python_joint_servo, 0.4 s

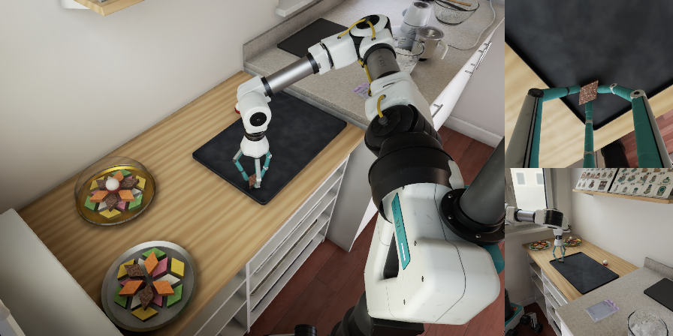R joints 43 93 -68 112 -99 66 32, 328 -447 21, 0 -1 -100, -98 19 0, 33, tips 0 -25 199, 20 13 199, -16 10 199. Torso joints 435. Base. Camera 243 302 915, 8 -66 -74, -99 -12 0
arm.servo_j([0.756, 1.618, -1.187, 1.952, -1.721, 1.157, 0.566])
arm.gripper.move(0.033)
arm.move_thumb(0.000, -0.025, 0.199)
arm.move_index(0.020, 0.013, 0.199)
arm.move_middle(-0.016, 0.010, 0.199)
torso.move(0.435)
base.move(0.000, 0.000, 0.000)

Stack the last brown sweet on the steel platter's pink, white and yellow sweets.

arm.servo_j([0.790, 1.633, -1.138, 1.992, -1.691, 1.231, 0.587])
arm.gripper.move(0.018)
arm.move_thumb(0.000, -0.018, 0.197)
arm.move_index(0.014, 0.004, 0.197)
arm.move_middle(-0.012, 0.006, 0.197)
